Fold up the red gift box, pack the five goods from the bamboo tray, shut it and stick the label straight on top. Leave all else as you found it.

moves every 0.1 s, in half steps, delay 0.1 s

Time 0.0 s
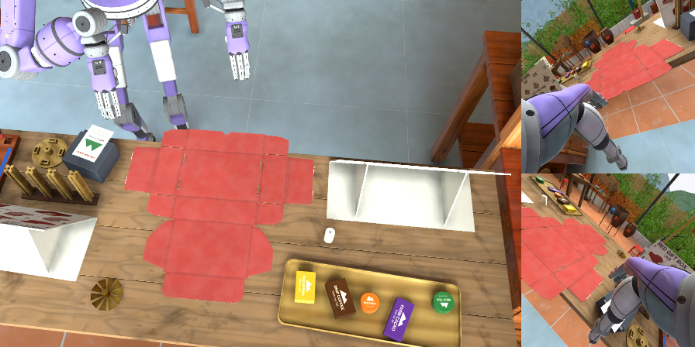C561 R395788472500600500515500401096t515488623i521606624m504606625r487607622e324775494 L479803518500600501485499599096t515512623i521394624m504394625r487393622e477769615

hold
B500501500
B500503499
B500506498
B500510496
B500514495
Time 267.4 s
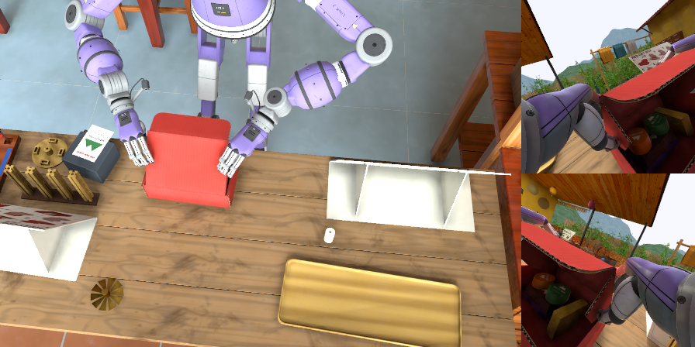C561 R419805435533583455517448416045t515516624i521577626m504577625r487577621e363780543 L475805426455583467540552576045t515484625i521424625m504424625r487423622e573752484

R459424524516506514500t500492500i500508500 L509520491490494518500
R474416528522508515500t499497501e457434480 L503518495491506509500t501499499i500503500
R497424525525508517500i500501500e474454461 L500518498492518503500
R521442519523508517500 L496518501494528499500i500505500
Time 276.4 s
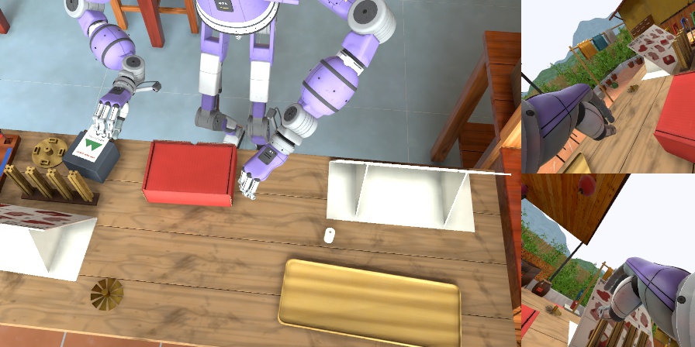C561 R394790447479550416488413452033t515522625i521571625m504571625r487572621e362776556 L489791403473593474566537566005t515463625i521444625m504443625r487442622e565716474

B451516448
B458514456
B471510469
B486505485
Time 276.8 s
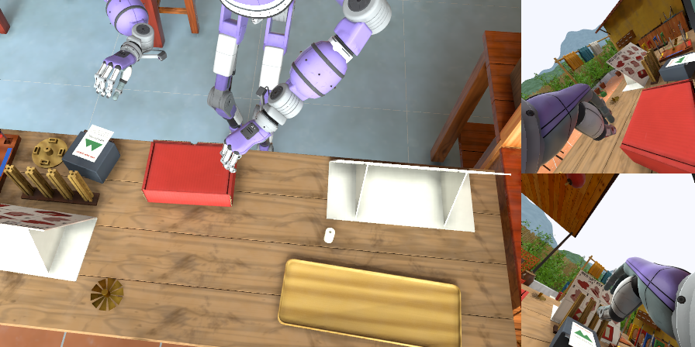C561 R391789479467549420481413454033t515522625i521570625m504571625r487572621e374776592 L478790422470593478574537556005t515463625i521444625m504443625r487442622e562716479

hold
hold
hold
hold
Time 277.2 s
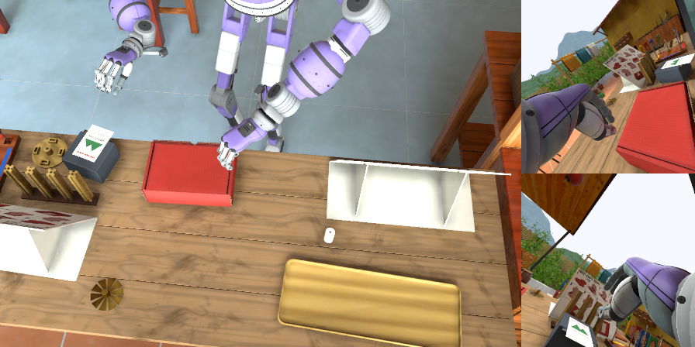C561 R390790481466550420480413454033t515522625i521570625m504571625r487572621e377776598 L476791423470593479575537555005t515463625i521444625m504443625r487442622e562716480

hold
hold
hold
R490536502
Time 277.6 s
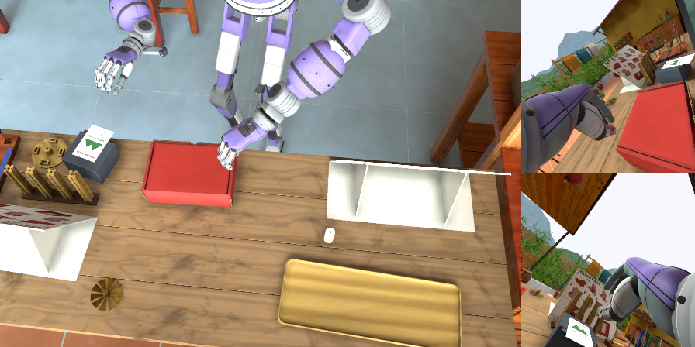C561 R390790481466550420480413454033t515522625i521570625m504571625r487572621e377776598 L477791423470593479575537555005t515463625i521444625m504443625r487442622e562716480

R480572503
R476584505
R478574504500498500500e512512498
R486546503
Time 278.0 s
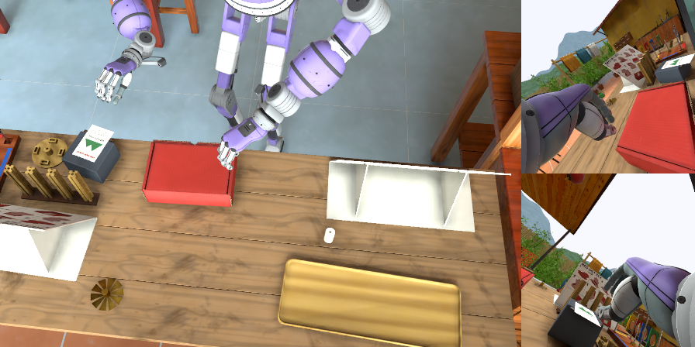C561 R386804482466550420480413455033t515522625i521571625m504571625r487572621e380779599 L477791423470593479575537555005t515463625i521444625m504443625r487442622e562716480

hold
R500502500
hold
R498504494
R487526473
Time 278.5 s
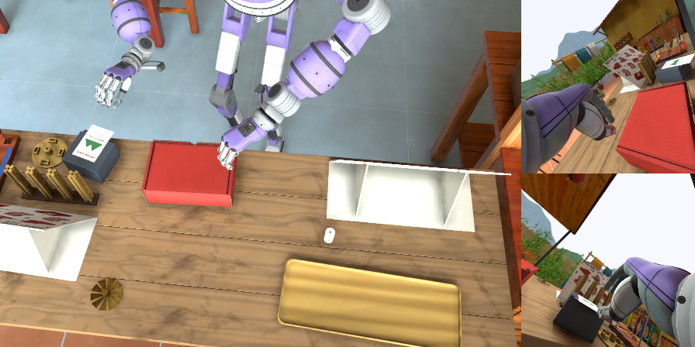C561 R385808482466550420481413454033t515522625i521571625m504571625r487572621e381780598 L477791423470593479575537555005t515463625i521444625m504443625r487442622e562716480

R477548451
R474542444
R479522450
R482510453
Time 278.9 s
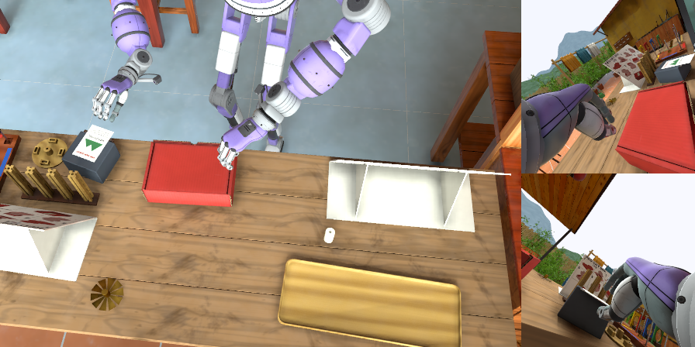C561 R381815473466549420481413455033t515522625i521571625m504571625r487572621e384785590 L477791423470593479575537555005t515463625i521444625m504443625r487442622e562716480

R484504459
R489502476
hold
hold
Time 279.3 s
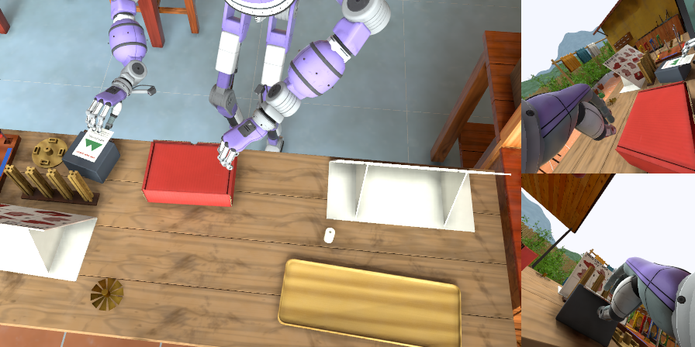C561 R377817465466550420481413454033t515522625i521571625m504571625r487572621e386786583 L477791423470593479575537555005t515463625i521444625m504443625r487442622e562716480

hold
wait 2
Rt500506500i500496500m500495500r500495500
hold
Rt500506500i500496500m500495500r500495500
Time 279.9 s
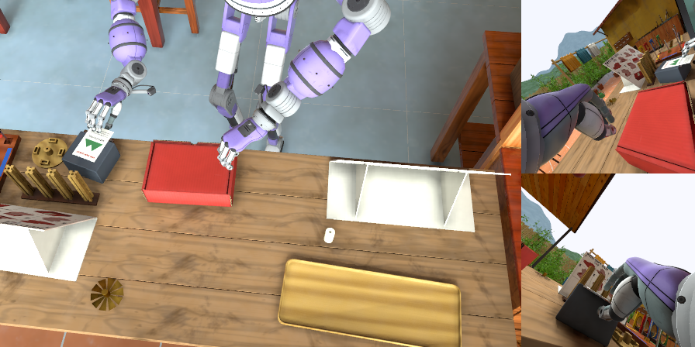C561 R377817465466550420481413454031t515523625i521570625m504570625r487571622e386786583 L477791423470593479575537555005t515463625i521444625m504443625r487442622e562716480

Rt500505500i500496500m500495500r500495500
Rt500505500i500496500m500495500r500495500
Rt500505500i500496500m500495500r500495500
Rt500505500i500496500m500495500r500495500
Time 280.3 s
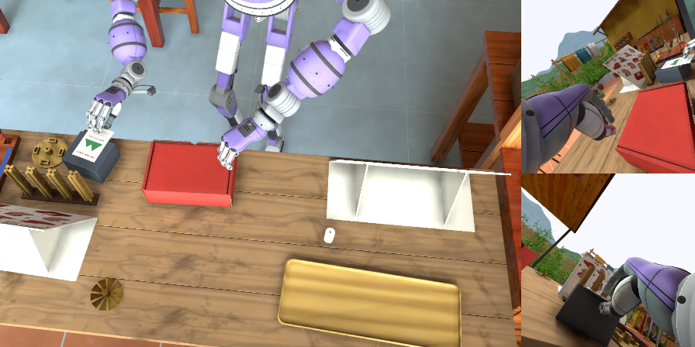C561 R377817465466550420481413454018t515531625i521564625m504563625r487564622e386786583 L477791423470593479575537555005t515463625i521444625m504443625r487442622e562716480

Rt500505500i500496500m500495500r500495500
Rt500505500i500495500m500495500r500495500
Rt500505500i500495500m500495500r500495500
Rt500505500i500495500m500495500r500495500
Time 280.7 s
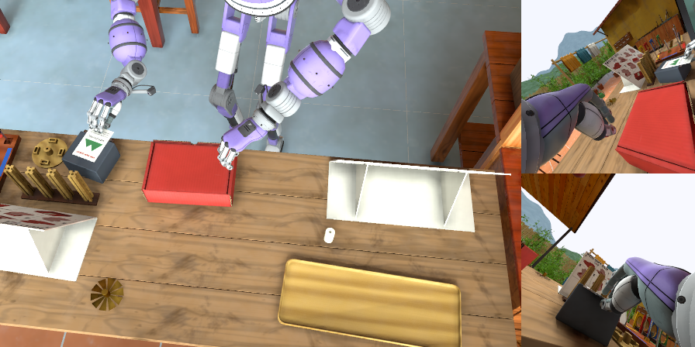C561 R377817465466550420481413454006t515537625i521559625m504557625r487557622e386786583 L477791423470593479575537555005t515463625i521444625m504443625r487442622e562716480

Rt500505500i500495500m500497500r500495500
R499500498i500495500m500500499
Rt500507498i500498499m500497499r500496500
Rt501516494i499494497m500495498r501498499
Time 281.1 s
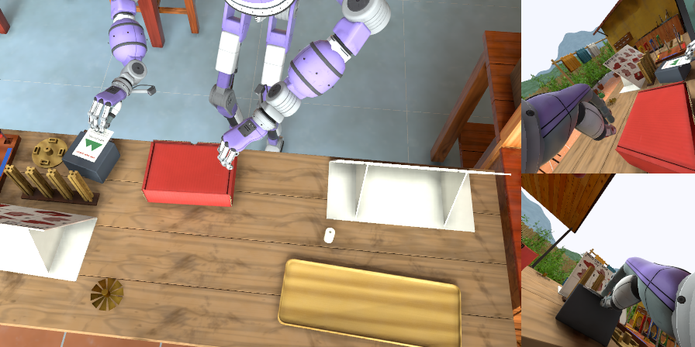C561 R378817465466550420481413454001t515538626i521555626m504555626r487553622e386786583 L477791423470593479575537555005t515463625i521444625m504443625r487442622e562716480

Rt502523490i499490495m501493497r501496498
R501500502t502524489i499489495m501492496r501495498
R502500506t502521491i499489495r501495498
R508494514
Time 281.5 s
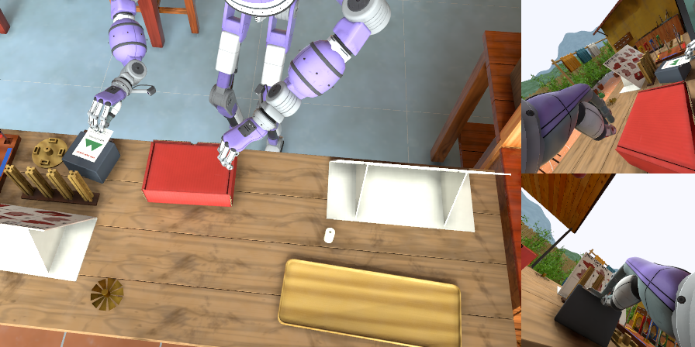C561 R377816465466549420481413455000t515542624i521554625m504554626r487552622e386786583 L477791423470593479575537555005t515463625i521444625m504443625r487442622e562716480

R514484525
R518472536
R516458537e478478536
R513446534e472472534
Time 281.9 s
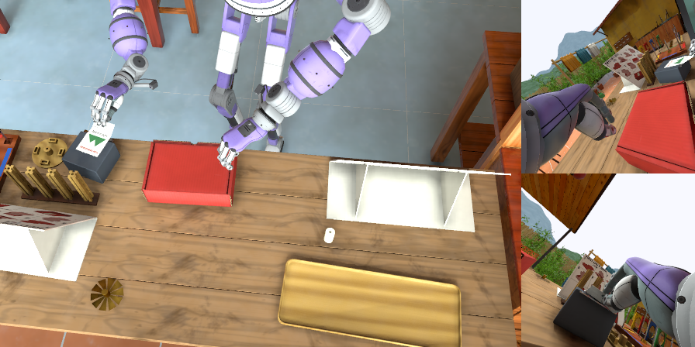C561 R380812470466550420481413454000t515543624i521554625m504553625r488548620e384785588 L477791423470593479575537554005t515463625i521444625m504443625r487442622e562716480

R510434532e472468532
R509442522
R504470511
hold
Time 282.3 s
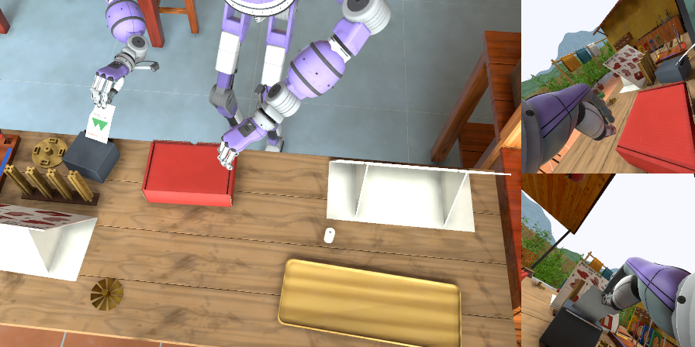C561 R382800476466550420481413454000t515543624i521554625m504553625r488548620e379778595 L477791423470593479575537555005t515463625i521444625m504443625r487442622e562716480

hold
hold
R522460496
R545424489
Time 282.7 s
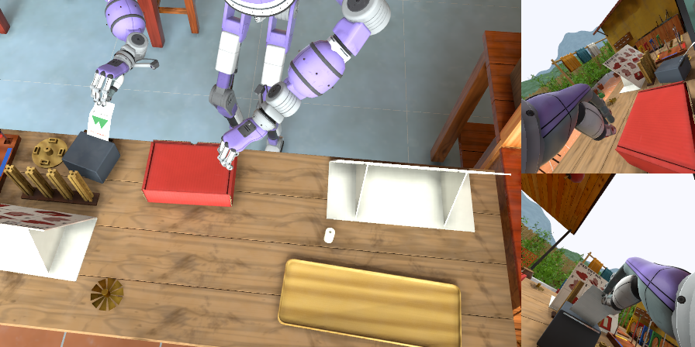C561 R382799477466550420481413454000t515543624i521554625m504553625r488548620e378778596 L477791423470593479575537555005t515463625i521444625m504443625r487442622e562716480

R565428475500496500500e505510468
R577450462498492501500e517524450
R579474455496488501500e527530447
R582490451496486501500e533532447
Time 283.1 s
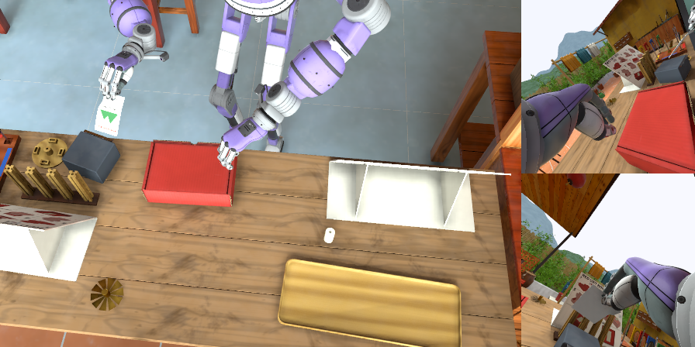C561 R395785471468549419482413454000t515543624i521554625m504553625r488548620e380780589 L477791423470593479575537555005t515463625i521444625m504443625r487442622e562716480

R583500449496484501500e537532445
R585504448496484501500e539530444
R587508447497484499500e544528442
R594510443497482499500e549524438
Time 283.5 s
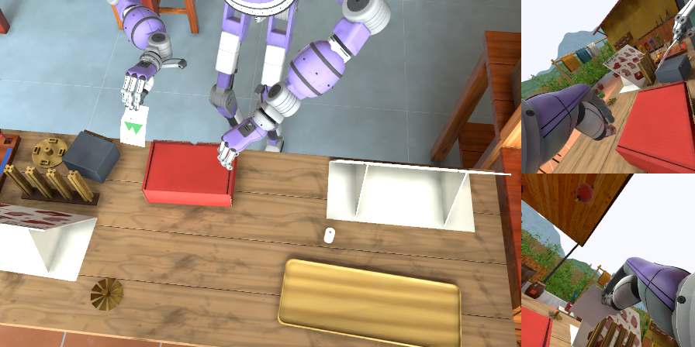C561 R414784460477547415488412455000t515543624i521554625m504553625r488548620e388788577 L477791423470593479575537555005t515463625i521444625m504443625r487442622e562716480

R593514441496482501500e552520439
R594516443496484501500e554516439
R593512445498484501500
R587506447497484499500
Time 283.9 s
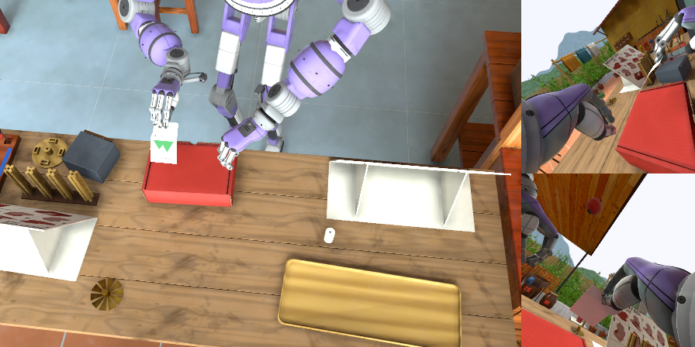C561 R435787447487544411494410456000t515543624i521554625m504553625r488548620e399792563 L477791423470593479575537555005t515463625i521444625m504443625r487442622e562716480

R554502468497490499500
R518500491500496500500
hold
hold
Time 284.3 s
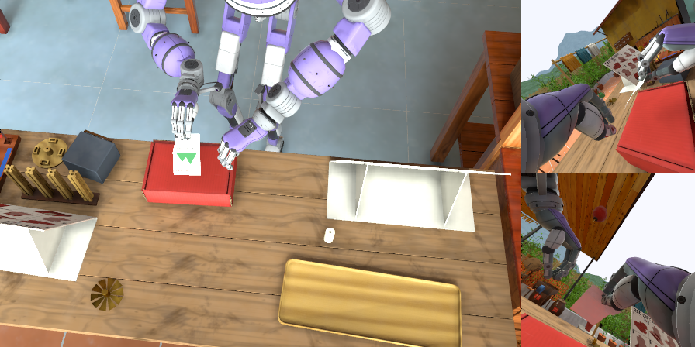C561 R448788440494543410497410457000t515543624i521554625m504553625r488548620e407793555 L477791423470593479575537555005t515463625i521444625m504443625r487442622e562716480

hold
hold
R502516493506502504500t502518492i499488495 L483510500
R503530486512506508500 L466518500
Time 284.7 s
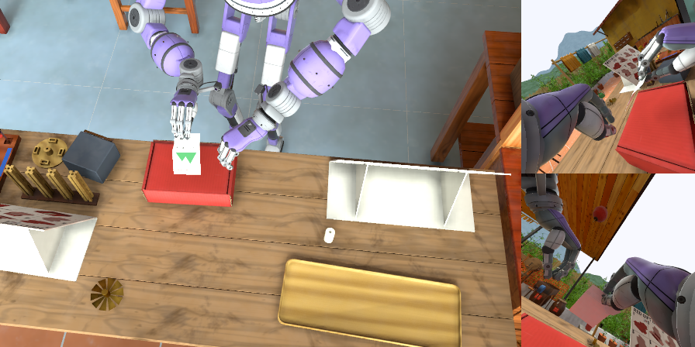C561 R447788440494543410497410457000t515543624i521554625m504553625r488548620e407793555 L477791423470593479575537555005t515463625i521444625m504443625r487442622e562716480

R506536483514508509500 L460524501
R507532485514508509500e512496480 L464520501
R503520492509504507500 L479512502
hold
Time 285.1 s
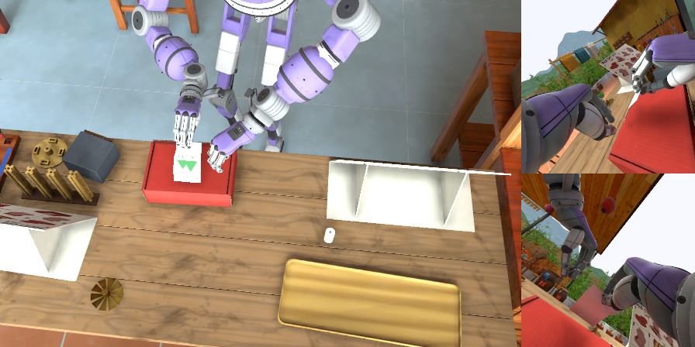C561 R448795437487551415501415448000t515543624i521554625m504553625r488548620e410793552 L469795423470593479575537555005t515463625i521444625m504443625r487442622e555719477

R500502500
hold
hold
hold
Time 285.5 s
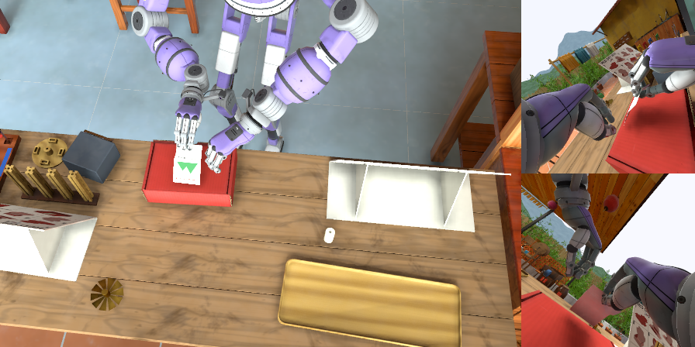C561 R448796436486552416502415447000t515543624i521554625m504553625r488548620e410793551 L468796423470593479575537555005t515463625i521444625m504443625r487442622e555719476

R500498500
hold
R500498500 L501500497
hold
L500500500
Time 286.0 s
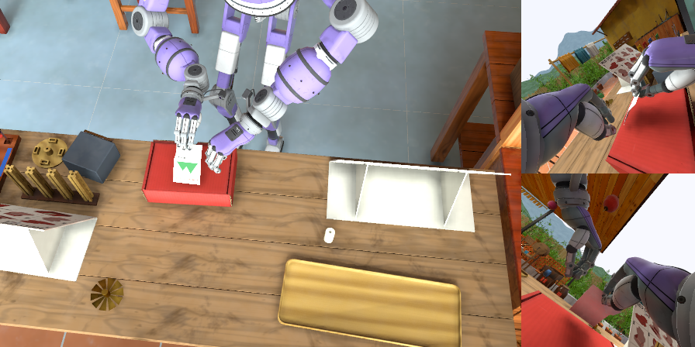C561 R448796436486552416502415447000t515543624i521554625m504553625r488548620e410793551 L468796423470593479575537555005t515463625i521444625m504443625r487442622e555719476

hold
R500508500
R497522499502498499500
R499532503506496498500
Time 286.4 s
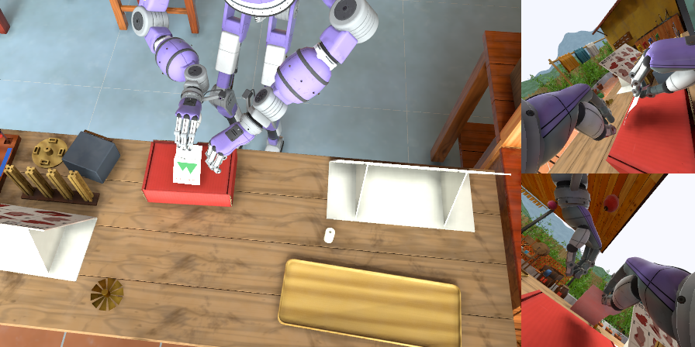C561 R448797436486552416502415447000t515543624i521554625m504553625r488548620e410793551 L468796423470593479575537555005t515463625i521444625m504443625r487442622e555719477

R497534510511498496500
R496532517518500495500
R495530521524500495500
R497530520528498494500
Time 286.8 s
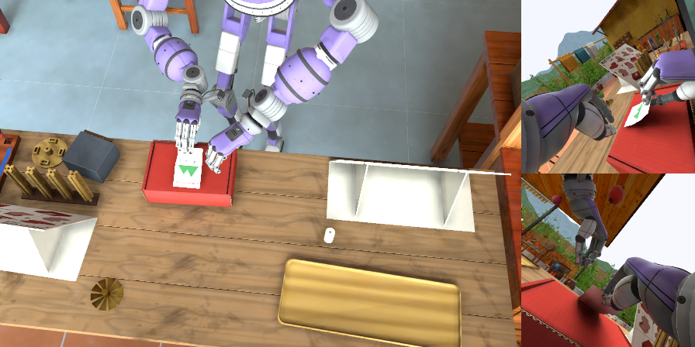C561 R447804439489561422500421438000t515543624i521554625m504553625r488548620e409793554 L468796423470593479575537555005t515463625i521444625m504443625r487442622e555719477

R498530516531498492500
R499522509528498494500
hold
hold
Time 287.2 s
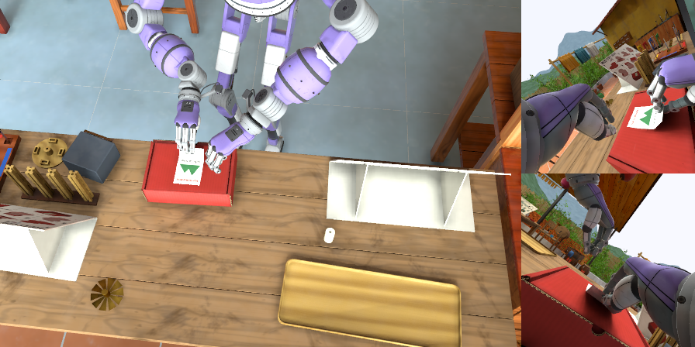C561 R447810442493576435497435424000t515543624i521554625m504553625r488548620e406792553 L468796423470593479575537555005t515463625i521444625m504443625r487442622e555719477

hold
hold
L465518492
L432534483
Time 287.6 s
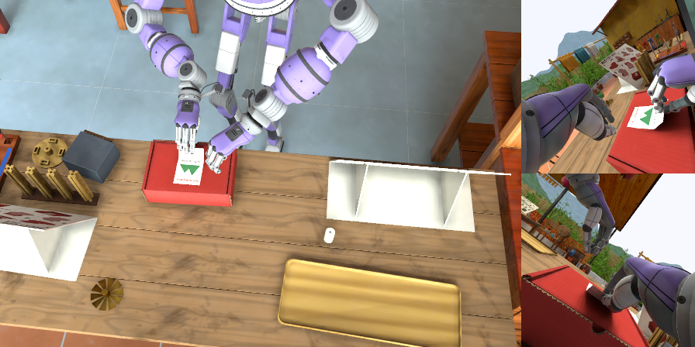C561 R447810442493576435497435424000t515543624i521554625m504553625r488548620e405791553 L468796423470593479575537555005t515463625i521444625m504443625r487442622e555719477

Rt501517493 L416542483
L420540486
L432540490
L448536492
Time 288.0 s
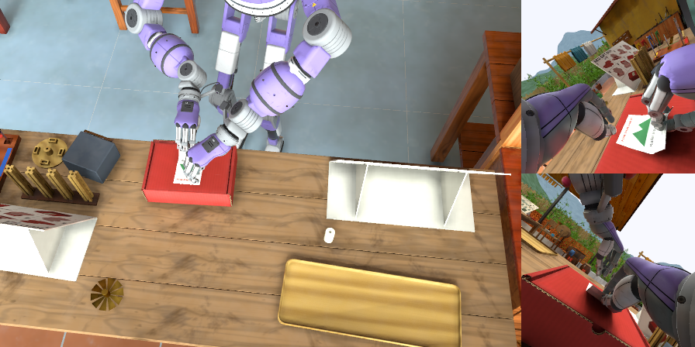C561 R447810442493576435497435424000t515543624i521554625m504553625r488548620e405791553 L450805420470593479575537555005t515463625i521444625m504443625r487442622e539727472

L468530495
L485526499
L494524500
L496522501
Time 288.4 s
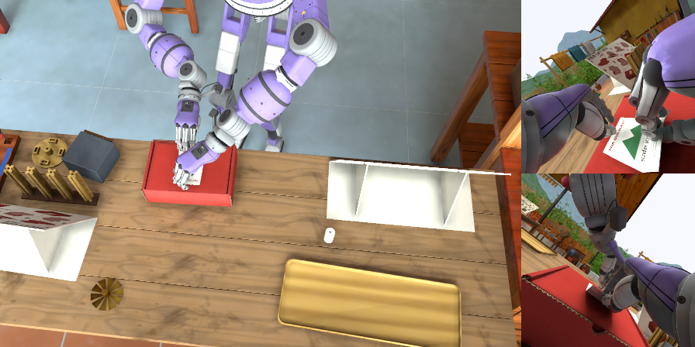C561 R447810442493576435497435424000t515543624i521554625m504553625r488548620e405791553 L445811419470593479575537555005t515463625i521444625m504443625r487442622e531734471

L498514501
Lt499503500
hold
Lt499505501
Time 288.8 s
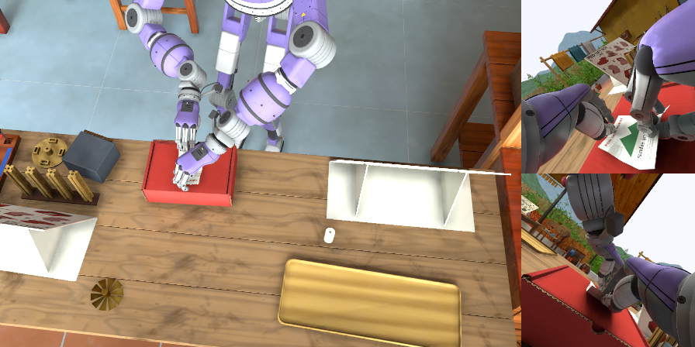C561 R447810442493576435497435424000t515543624i521554625m504553625r488548620e405791553 L444813419470593479575537555002t516460623i521444625m504443625r487442622e531736472

Rt500513495i500491496m500496498
Rt500505499i500497499m500498500 Lt499506502
Rt500499500i500501500m500501500r500501500
Rt500499500i499502500r500502500 Lt499507502
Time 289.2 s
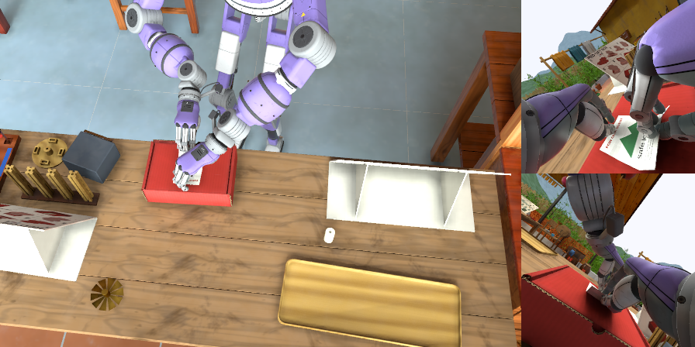C561 R447810442493576435497435424000t515542624i521554625m504553626r488548620e405791553 L444813419470593479575537555002t515460623i521444625m504443625r487442622e531736472

Rt500498500i500502500m500502500r500503500
Rt500498500i500503500m500503500r500503500 Lt499508502
Rt500493500i500506500m500506500r500508501
Rt500485499i500511500m500511500r500512501 Lt499509502
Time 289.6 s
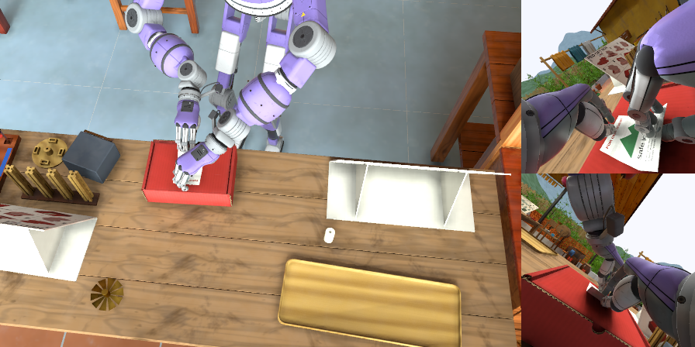C561 R447810442493576435497435424001t515540624i521557625m504556625r488552620e405791553 L444813419469593479575537555002t515461624i521444625m504443625r487442622e531736471

Rt500483499i500510501m500510500
Rt499484499i500506501r499510500 Lt498510502
Rt499488499
Rt500497500 Lt497509502
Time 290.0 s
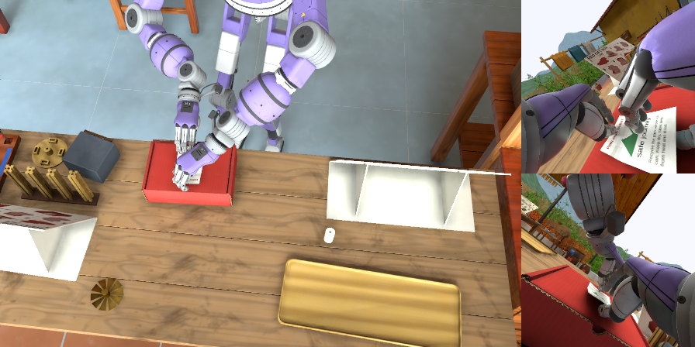C561 R447810442493576435497435424029t515523623i521567626m504567625r488565621e405791553 L444812419469593479575537555004t516462624i521444625m504443625r487442622e531736471

R499500503t500504501
R499500515t500506501e488498509 Lt497510503
R495500532
R484500549502498499500
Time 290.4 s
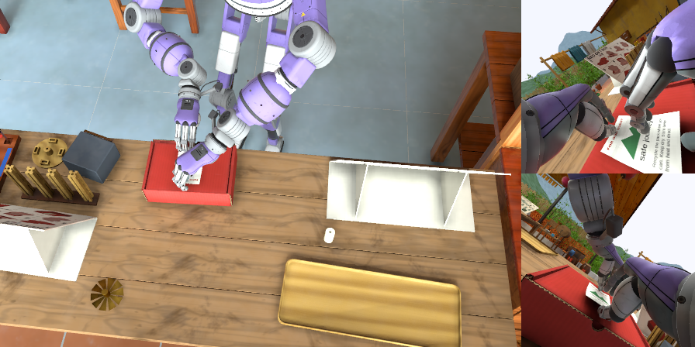C561 R447810445493576435498435424028t515525624i521567626m504567625r487567621e404791554 L444812419469593479575537555004t516462624i521444625m504443625r487442622e531736472

R470500561504496499500t500501500
R443504563507490497500 Lt496510502
R420512559511484496500e407452564 Lt496511501
R420524543511484496500e418448553
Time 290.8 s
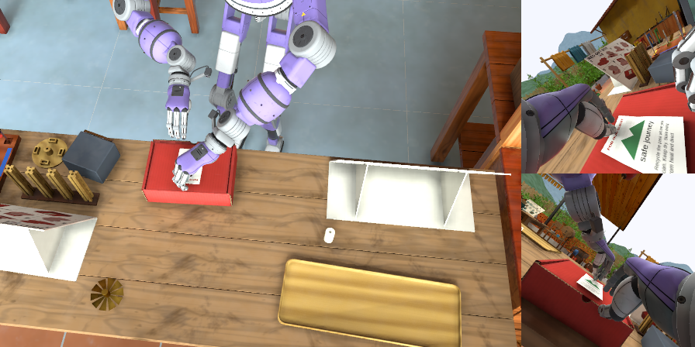C561 R438811459498579438501438421026t515526624i521567626m504567625r487567621e394790565 L444812419469593479575537555004t516462625i521444625m504443625r487442622e531736472

R437536524509488496500e450464536
R466552500e491494514
R487558483502498499500 L503512503
R500540483 L503510518e502492499
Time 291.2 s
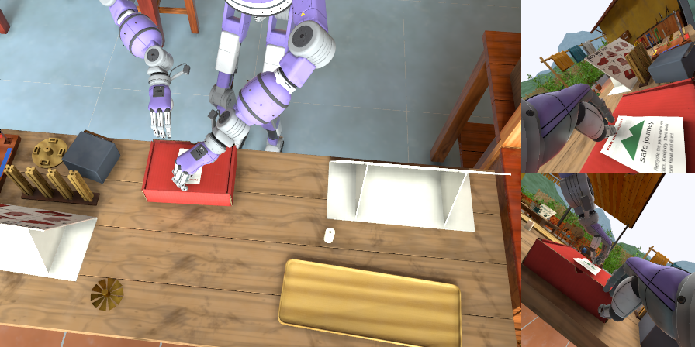C561 R428820463504582442505442419026t515526624i521567626m504567625r487567621e383783573 L444812419469593479575537555004t515463624i521444625m504443625r487442622e531736472

L505510536t498511502e506482498
R499512498m500501501 L506508545
L506510549t502511503
L505510547
